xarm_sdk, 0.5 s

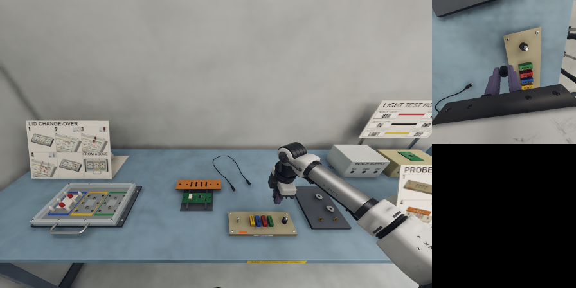R 637 -231 88, 0 -2 -100, -100 -3 0, 17. Base. Camera 258 2 609, 82 2 -57, 2 -100 0
arm.set_servo_cartesian([637.1, -230.6, 88.2, -179.9, -0.9, -88.6])
arm.set_gripper_position(131)
base.move(0.0, 0.0, 0.0)

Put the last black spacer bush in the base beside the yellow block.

arm.set_servo_cartesian([588.8, -104.1, 95.3, -180.2, -0.4, -88.5])
arm.set_gripper_position(77)
